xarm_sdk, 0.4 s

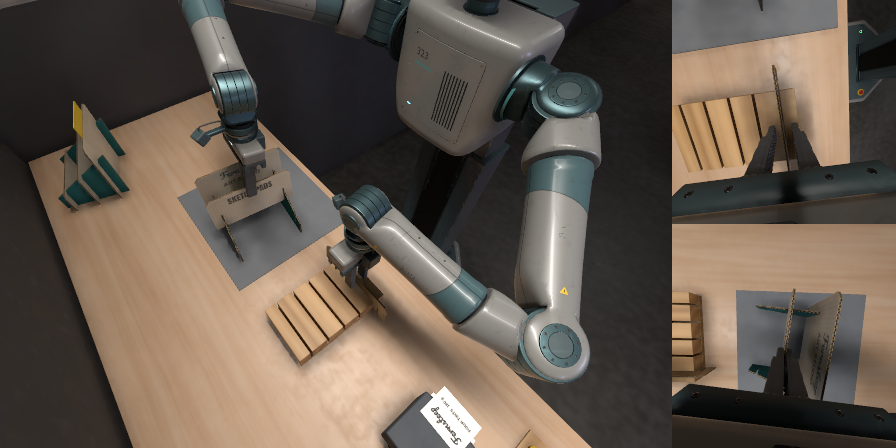R 570 -156 152, 10 -1 -100, -12 -99 0, 3. L 487 157 65, 0 0 -100, -100 0 0, 28. Base. Camera 743 389 773, -36 -44 -82, -78 62 1
right.set_servo_cartesian([569.9, -155.7, 151.5, -179.9, -5.7, -6.9])
right.set_gripper_position(19)
left.set_servo_cartesian([487.4, 157.4, 64.7, -180.0, 0.1, -90.0])
left.set_gripper_position(187)
base.move(0.0, 0.0, 0.0)

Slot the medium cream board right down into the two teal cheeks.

right.set_servo_cartesian([569.0, -155.3, 107.3, -179.9, -5.7, -6.8])
right.set_gripper_position(0)
left.set_servo_cartesian([487.5, 157.4, 63.0, -179.9, 0.1, -90.0])
base.move(0.2, 0.0, 0.0)
